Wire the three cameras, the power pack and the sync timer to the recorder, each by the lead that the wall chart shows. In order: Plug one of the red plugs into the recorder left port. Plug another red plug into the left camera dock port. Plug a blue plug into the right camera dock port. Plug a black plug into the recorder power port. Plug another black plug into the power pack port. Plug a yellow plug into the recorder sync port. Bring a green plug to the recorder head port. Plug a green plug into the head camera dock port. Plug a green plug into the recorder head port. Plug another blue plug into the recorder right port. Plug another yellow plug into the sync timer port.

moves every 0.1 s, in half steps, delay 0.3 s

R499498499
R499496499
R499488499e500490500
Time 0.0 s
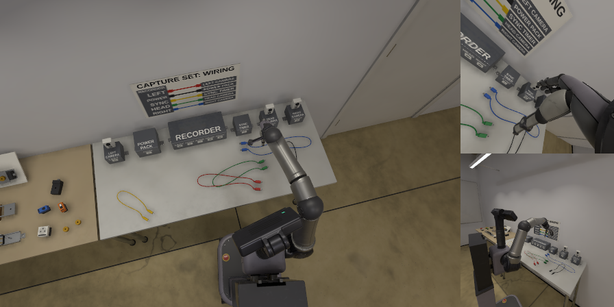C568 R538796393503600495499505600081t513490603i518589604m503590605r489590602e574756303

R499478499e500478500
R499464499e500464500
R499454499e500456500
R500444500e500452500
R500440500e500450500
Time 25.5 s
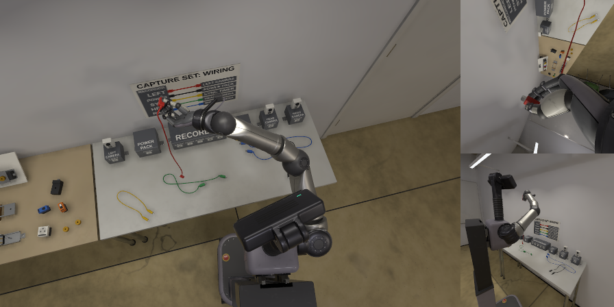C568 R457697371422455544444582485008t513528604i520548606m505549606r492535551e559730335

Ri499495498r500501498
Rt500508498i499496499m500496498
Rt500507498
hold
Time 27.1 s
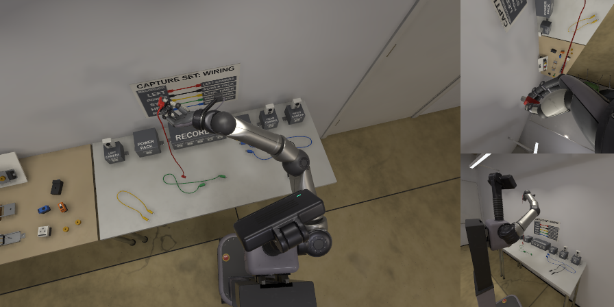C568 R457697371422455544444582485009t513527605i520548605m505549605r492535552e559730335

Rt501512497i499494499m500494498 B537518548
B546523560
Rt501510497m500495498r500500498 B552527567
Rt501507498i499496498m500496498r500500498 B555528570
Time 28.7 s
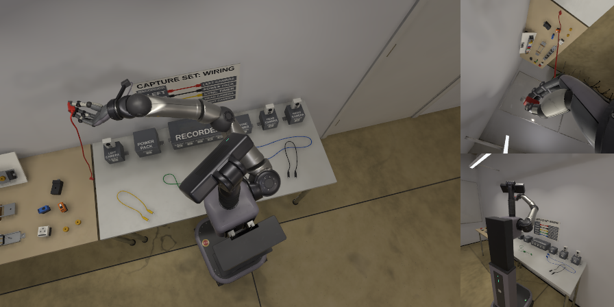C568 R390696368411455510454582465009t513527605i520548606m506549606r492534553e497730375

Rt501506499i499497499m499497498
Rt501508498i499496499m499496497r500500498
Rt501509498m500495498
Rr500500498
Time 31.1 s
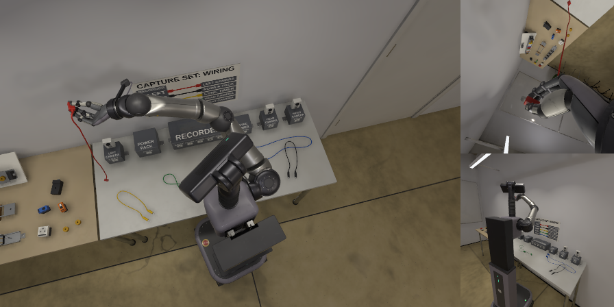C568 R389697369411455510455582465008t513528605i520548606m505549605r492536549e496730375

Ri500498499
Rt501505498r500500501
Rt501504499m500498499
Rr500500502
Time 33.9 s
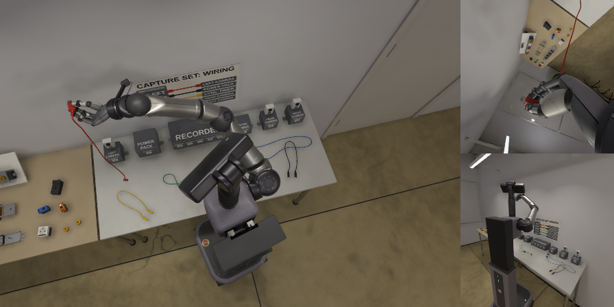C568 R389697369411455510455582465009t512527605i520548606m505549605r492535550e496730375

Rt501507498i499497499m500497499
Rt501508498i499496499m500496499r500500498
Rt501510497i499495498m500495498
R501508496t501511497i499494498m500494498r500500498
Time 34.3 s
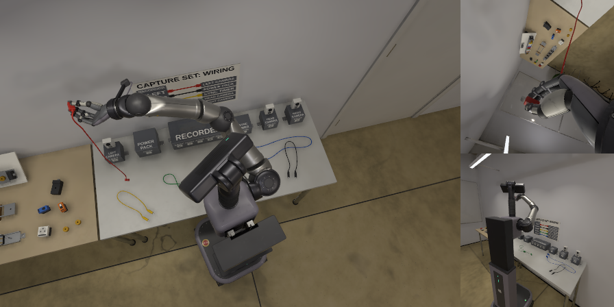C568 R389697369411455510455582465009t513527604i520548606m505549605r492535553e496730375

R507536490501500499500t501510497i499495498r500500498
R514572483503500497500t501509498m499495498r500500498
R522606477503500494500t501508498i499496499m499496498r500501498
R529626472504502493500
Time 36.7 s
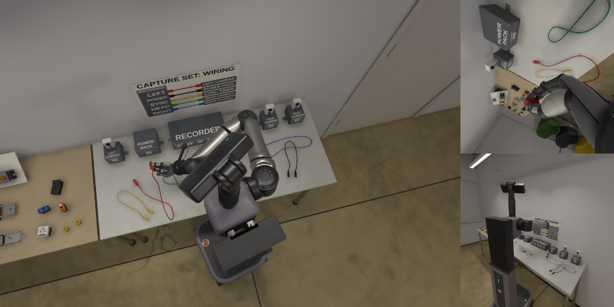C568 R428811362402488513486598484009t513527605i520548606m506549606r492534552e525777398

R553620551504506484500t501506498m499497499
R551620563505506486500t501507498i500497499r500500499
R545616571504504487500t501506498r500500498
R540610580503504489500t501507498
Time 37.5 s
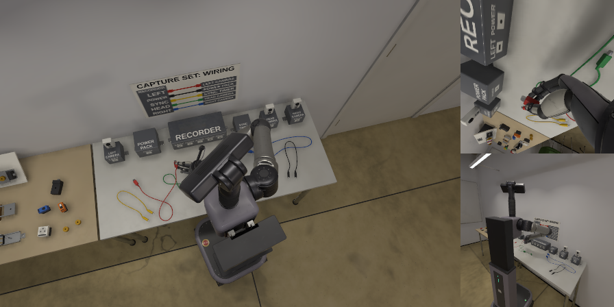C568 R445852381402504519502600490008t513528604i520548606m505549605r492534551e539790395

R508524527
R502508510t500507498m500497499
Rt500506498
hold
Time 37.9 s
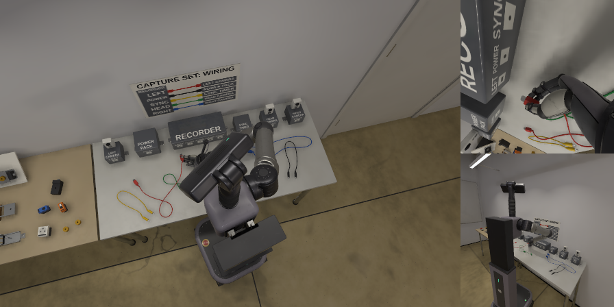C568 R448863394402505519503600491008t513528605i520548606m505549605r492535549e542793394

Ri500497499r500499501
R497500503
R491504519t501508498i499496499
R484508534500498500500r500501499
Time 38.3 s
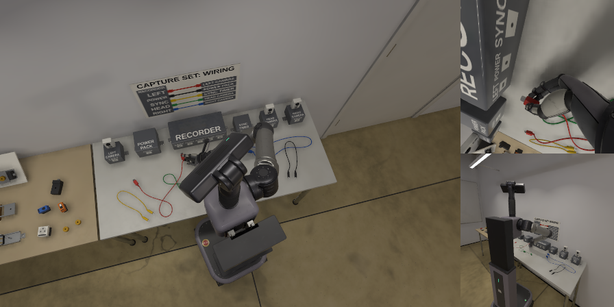C568 R449864395402505519503600491008t513527604i520548606m505549605r492535549e542793394

R481510546m500496498
R483508544
R489504534t500507499m500497499
R493502521
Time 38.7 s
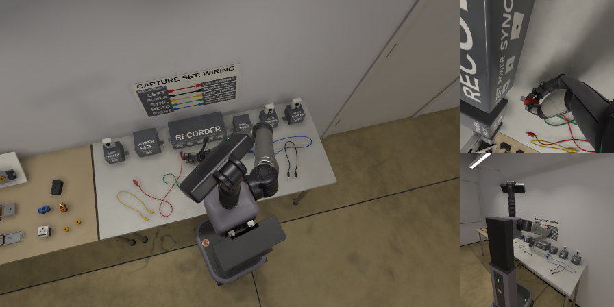C568 R447865399402505519503600491008t513528604i520548606m505549605r492535549e539793394

Rt500506499i500497499r500499501
Rt501505499i500498499m499498499
Rt501504499r500499502
Rm500498499
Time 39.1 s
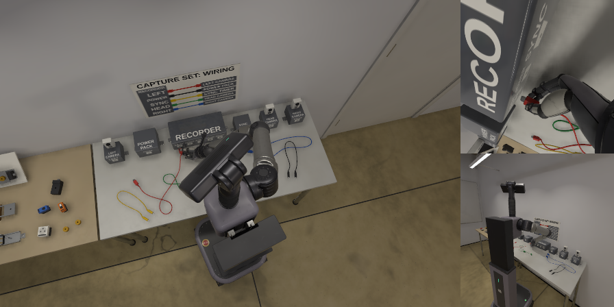C568 R445866405402505519503600491008t512527605i520548606m506549606r492536549e537792395

Rt500503499r500500502
R499500499501500501500r500500502
R500504500504498501500t500503499i500499500m500499500r500500502
R501506501504496501500
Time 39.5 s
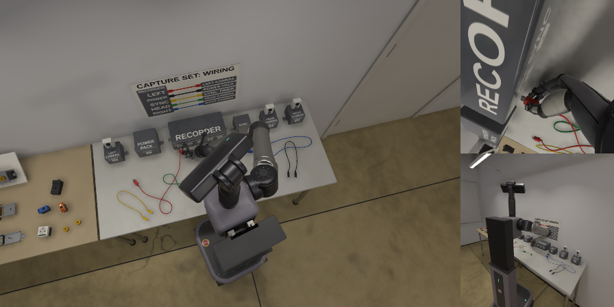C568 R445866405402505519503600491009t513527605i520548606m505549606r492534551e537792395

R500504503r500500501
R499502504
R499500504r500499501
R499502504
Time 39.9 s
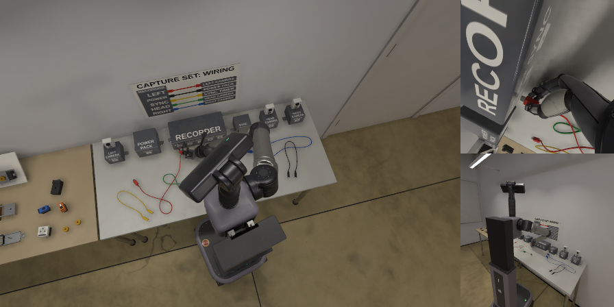C568 R445867405402504517503600493009t513527605i520549606m506549606r492534553e538793394

R499502507i499498499r500500501
R499502507
R497500509t500503499
R496500510
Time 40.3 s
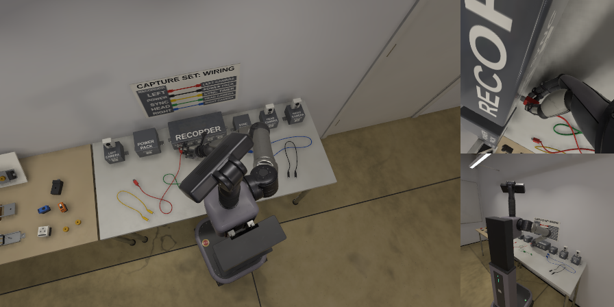C568 R445867406402504517503600493009t513527605i520549606m505549606r492534554e537793394

hold
Rt502505499m500499499
Rt502507499i500498500m500498499r500500499
Rr500500498
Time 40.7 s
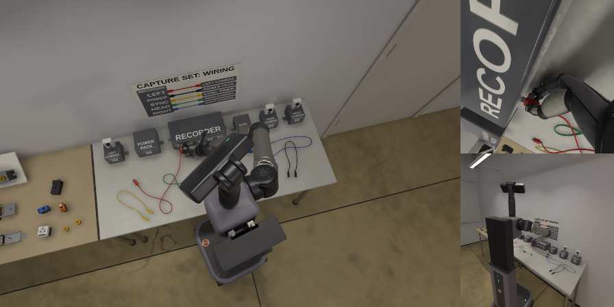C568 R445867407402504517503600493009t512526605i520548605m505548606r492534555e537793394

Rr500500498
Ri500498499r500500498
R499500504t503515495i499494497m499494497
R499500507t505526489i498488495m499489494r500501498
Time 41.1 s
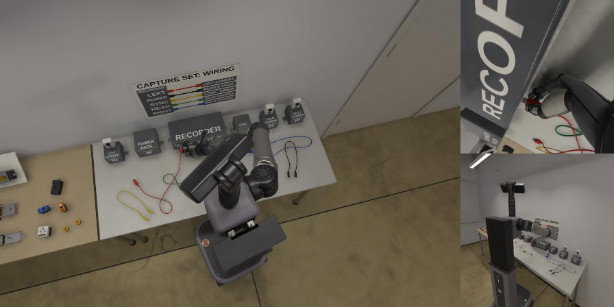C568 R445867407402504517503600493008t512527605i520548606m505548606r492534553e537793394

R496498516t506534482i496484492m499484490r500500498
R495496523i496485493r500500498
R494494527t507533483r500500498
R492494528r500501498
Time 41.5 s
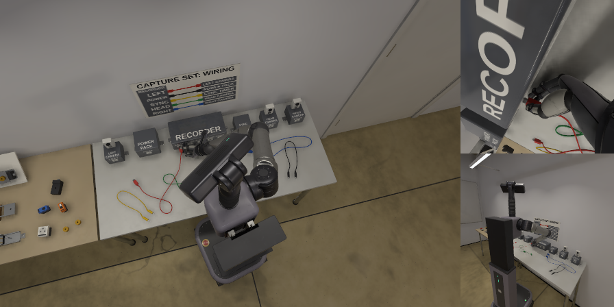C568 R445867408401504517503600493006t511528605i521546605m505548605r492535551e536793394

R491496521t510532483r500501498
Ri500483492
hold
Rt508531484m501484492r500501499
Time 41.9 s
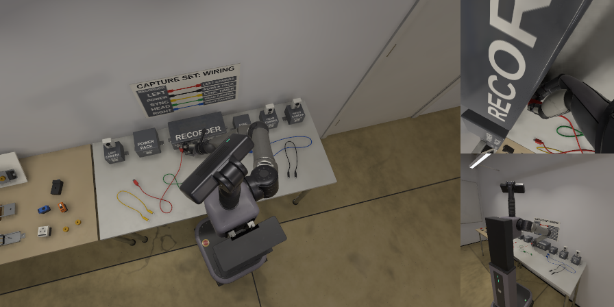C568 R445867410401504516503600492006t508530604i516547605m503548605r492535549e536792394

hold
hold
hold
R497496509
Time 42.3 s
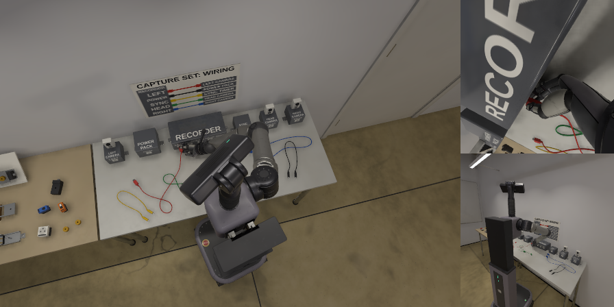C568 R444867408401504515503600492006t511529604i521547605m503548605r492536547e535792394

R503498494
R503498491
Rt505532483i495485493m501485491
hold
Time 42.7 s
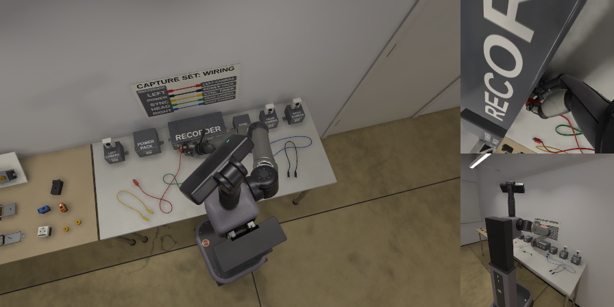C568 R444867408401504516503600492006t511529604i521546605m503548606r492536547e536792394

hold
hold
Rt503525489i496488495m497487493
R503498494t501509497i499496498m498496498
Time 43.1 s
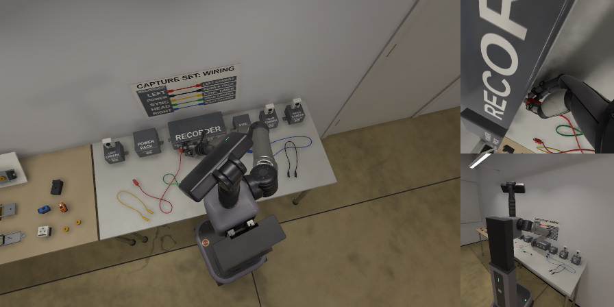C568 R445867408402504517503600493006t512529604i521547605m507548605r492536547e537793394

R503498489t500499500i500501500m500501500
R504498482t500498500i501502500m500502500
Rt499497500i500503500m500503500
Rt499497500i500503500m500504500
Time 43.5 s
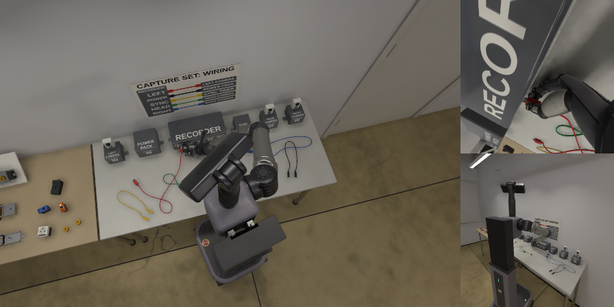C568 R445867407402504517503600493008t513528605i521548605m507549606r492536547e537793394

hold
Rm501503500
Rm501504500
hold
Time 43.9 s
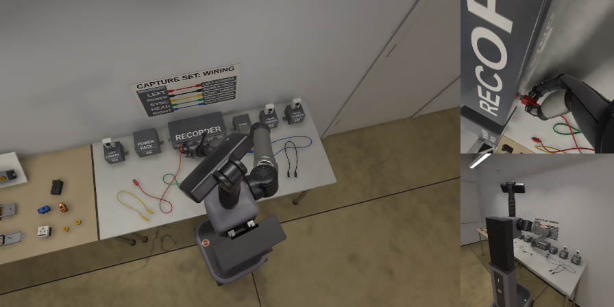C568 R445866406402504517503600493015t512524605i521552606m508551605r492536547e538793394

R497502500504494501500
R496502502507486501500m500504500
R493504502509484503500
R492504503507484501500m500505501
Rm501505501
Rm501506501
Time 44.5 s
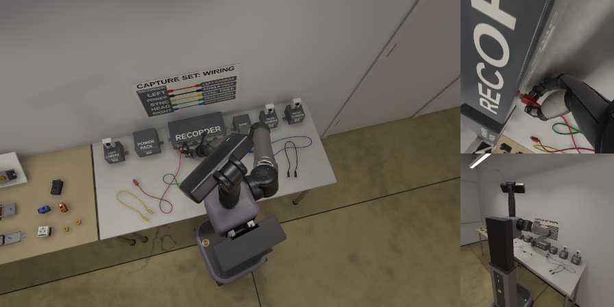C568 R445866405401503512503600495015t512524605i521552606m508552605r492536547e537793394

hold
Rm502507501
hold
Rt501505500i499496500m498500501r500497509
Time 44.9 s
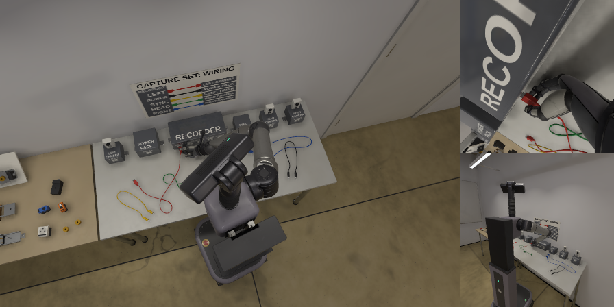C568 R444866406400503507503600498015t512524605i521552606m507552605r492536547e537792394

Rt501506499i498497499m498499500r500497508
Rt502516495i498492497m498493497r500499505
Rt503520492i498490496m499492496r500501498
Rt503521491i498490496m499492496r500500497
R499502499501500501500t503522491i498489496m499491496r500500498
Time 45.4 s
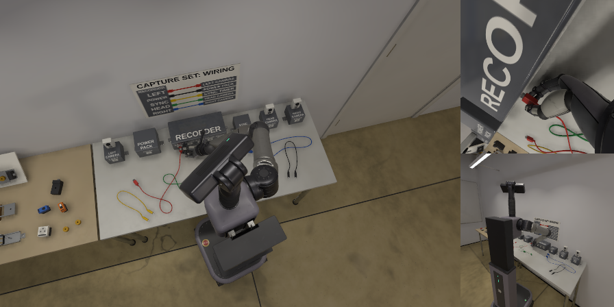C568 R444866406400503507503600498009t512528604i520550605m506550605r492533554e537792394

Rr500500498
Rr500500498
Rt502519491i498491496m499493496r500500498
Rt502517493i498492497m499494497r500501498
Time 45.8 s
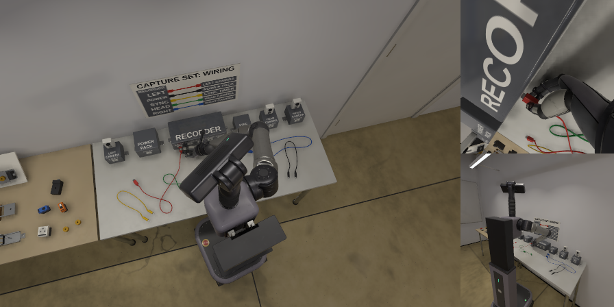C568 R444866406400503507502600498007t512529604i520548605m506549604r492534551e537793394

Rt502518492m499493496
R496500502t504527487i498487494m499489494r500501498
R496498504500498500500t504528486i498486494
R495496514t504530485i497484493m499487493r500501499
R495494523i496485494
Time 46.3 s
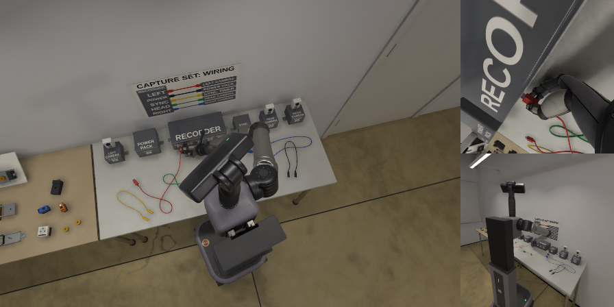C568 R444866406400503507502600498006t512529603i520548605m505548604r492535548e537793394

R492494526501500501500
R492492526
hold
Ri498483493m498485493
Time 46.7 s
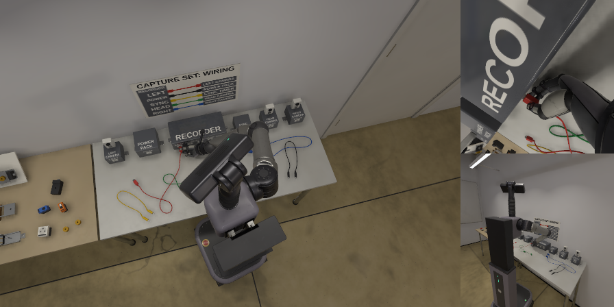C568 R444866407400503505503600497006t510530603i519548605m506549604r492536547e536792394

hold
hold
hold
R497496506
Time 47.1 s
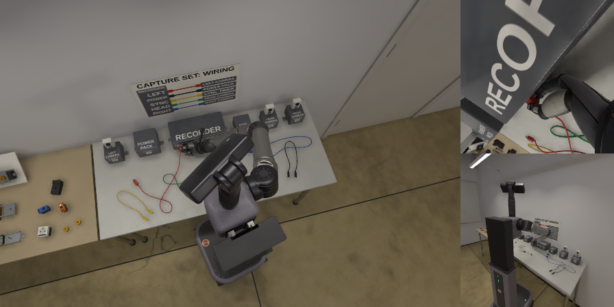C568 R443866408400503505502600497006t511530603i521548605m506549605r492536547e536792395

R498500496
R500502492
R500502489
R500500489
hold
R500500492
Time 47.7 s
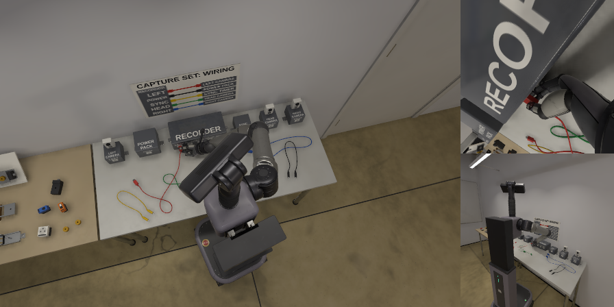C568 R444866407400502506502600498006t512530604i522548605m506548605r492536547e537793394

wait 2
Rt502516494i497492497m499493496
Rt500501500i500499500m500499500
Rt500499500i500501500m500501500
Rt499498500i500503500m500503500
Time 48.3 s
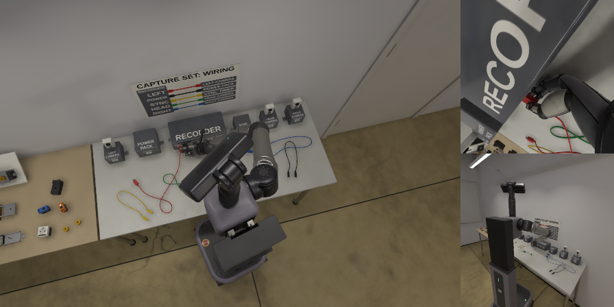C568 R444866407400502506502600498006t513529604i522548605m506548605r492536547e537793394

Rt499497499i500504499m500504499
Rt499494500i500508500m500508500r500499502
Ri499506500m500509500r500499504
Rt500498500m499510501r500499504
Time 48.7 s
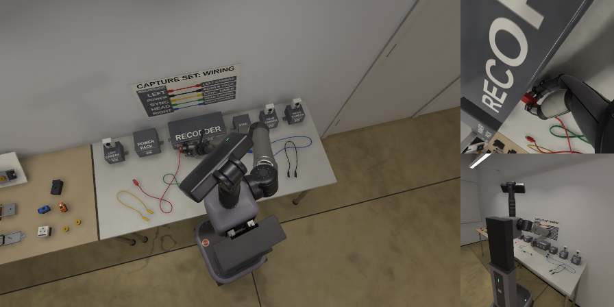C568 R444866406400502506502600499012t513526604i522551605m507549605r492536547e537793394

Rm498510501r500499505
Ri499500500m499510501r500499504
R508506494m498511501r500499503
R518506495r500500502
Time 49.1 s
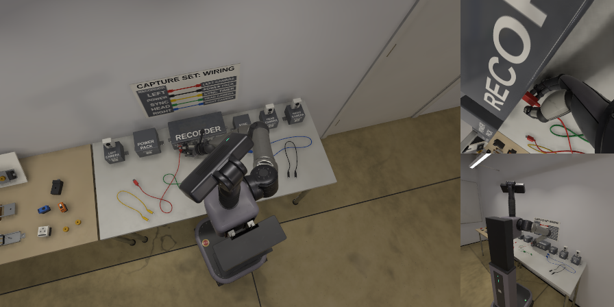C568 R443865407400502506502600499020t513522604i521557605m506553604r492535552e536792394

R535502492m498511502
R551498488497500497500m499511502
R552480472498500490500
R541456451498500479500m499508501
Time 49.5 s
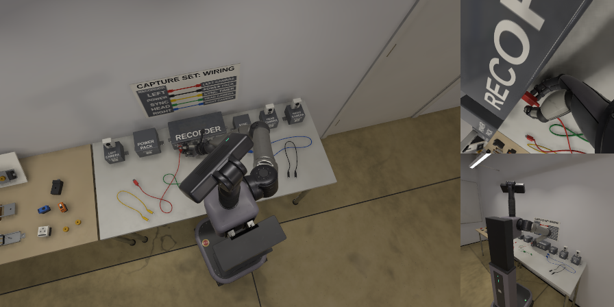C568 R445865406400502506502600499021t513522604i520557605m504555604r492534555e539792395

R530434434496502469500m501502500
R527428426496502463500m501494500
R528436433498502465500m501493499
R526450444499500472500m501494499
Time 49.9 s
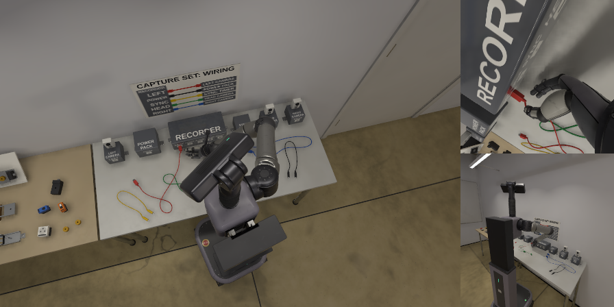C568 R453859400401512506512599497026t513522604i520557605m504565606r492534555e541779398

R519466463498500482500
R508482480498500490500
hold
R500498497
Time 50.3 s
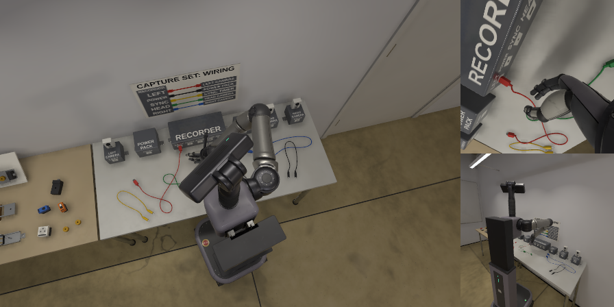C568 R457849390405529506529596496022t513522604i520557605m505557605r492534555e533761399

hold
hold
B501502502
B504510510
B508521520
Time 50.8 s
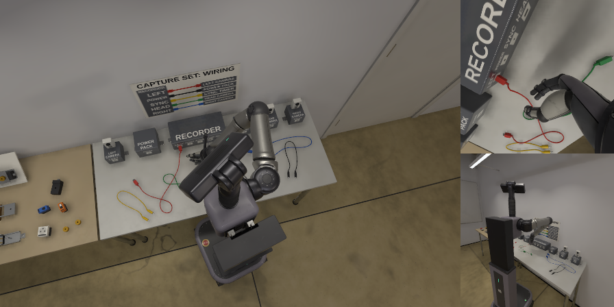C568 R458849389405531506531595496022t513522604i520557605m505557605r492534555e532760399

B512532531
B516542540
B519550548
B521556554
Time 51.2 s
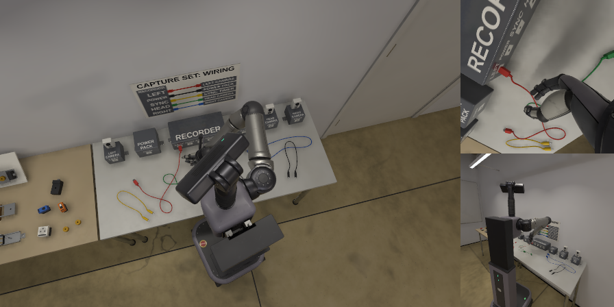C568 R445848385405531501531595497022t513522604i520557605m505557605r492534555e518760400

B522561559
B523564562
B523565562
B522563561
